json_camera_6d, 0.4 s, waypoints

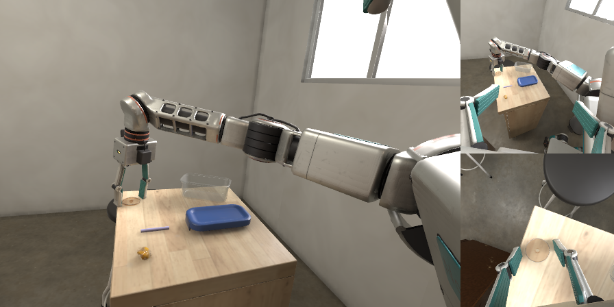R -294 126 745, -21 92 32, 59 -14 79, 68. L 13 -109 167, 5 27 96, 98 15 -10, 144. Camera 355, 10 -96 -25
{"right": {"position": [-0.294, 0.126, 0.745], "rotation": [-0.778, -0.360, 0.515, 0.592, -0.143, 0.793], "gripper": 0.068}, "left": {"position": [0.013, -0.109, 0.167], "rotation": [0.170, -0.950, 0.261, 0.984, 0.149, -0.099], "gripper": 0.144}}

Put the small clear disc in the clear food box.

{"right": {"position": [-0.294, 0.129, 0.746], "rotation": [-0.778, -0.359, 0.515, 0.592, -0.143, 0.794], "gripper": 0.049}, "left": {"position": [0.013, -0.109, 0.168], "rotation": [0.170, -0.950, 0.261, 0.984, 0.149, -0.099], "gripper": 0.144}}
